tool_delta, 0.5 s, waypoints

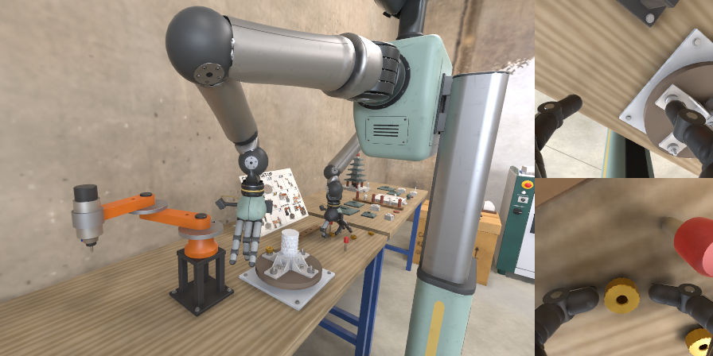R 327 494 1138, 5 100 3, 86 -5 51, 39, tips 0 -29 129, 23 102 129, 0 27 131, -23 102 129. L -32 316 642, 0 100 0, 14 0 99, 74, tips 0 47 145, 23 -101 131, 0 -45 146, -23 -101 131. Base. Camera 496, 1 19 98, 100 -4 0

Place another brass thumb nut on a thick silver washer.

R500500500500499500475t500513500i500500500m500487500r500500500 L500500500500500500501t500500500i500498498m500501500r500498498 B500499500
